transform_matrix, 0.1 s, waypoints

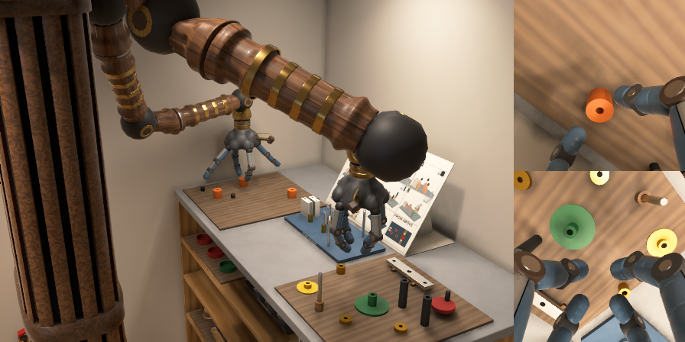R 541 -234 161, 0 0 -100, 0 100 0, 40, tips 0 -30 179, 30 0 179, 0 30 179, -30 0 179. L 602 553 56, 0 0 -100, -1 -100 0, 50, tips 0 35 179, 144 0 159, 0 -35 179, -146 0 157. Base. Camera -222 -1219 826, 41 83 -36, 89 -45 -1
right matrix: -1.000 0.000 -0.002 0.541 0.000 1.000 0.000 -0.234 0.002 0.000 -1.000 0.161; gripper: 0.040; thumb: 0.000 -0.030 0.179; index: 0.030 0.000 0.179; middle: 0.000 0.030 0.179; ring: -0.030 0.000 0.179
left matrix: 1.000 -0.008 0.002 0.602 -0.008 -1.000 -0.002 0.553 0.002 0.002 -1.000 0.056; gripper: 0.050; thumb: 0.000 0.035 0.179; index: 0.144 0.000 0.159; middle: 0.000 -0.035 0.179; ring: -0.146 0.000 0.157
base: 0.000 0.000 0.000

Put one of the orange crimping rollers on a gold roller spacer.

right matrix: -1.000 0.000 -0.001 0.541 0.000 1.000 0.000 -0.235 0.001 0.000 -1.000 0.161; gripper: 0.038; index: 0.029 0.000 0.179; middle: 0.000 0.029 0.179; ring: -0.029 0.000 0.179
left matrix: 1.000 -0.007 0.016 0.602 -0.007 -1.000 -0.002 0.553 0.016 0.001 -1.000 0.040; gripper: 0.038; thumb: 0.000 0.027 0.179; index: 0.147 0.000 0.157; middle: 0.000 -0.026 0.179; ring: -0.145 0.000 0.158
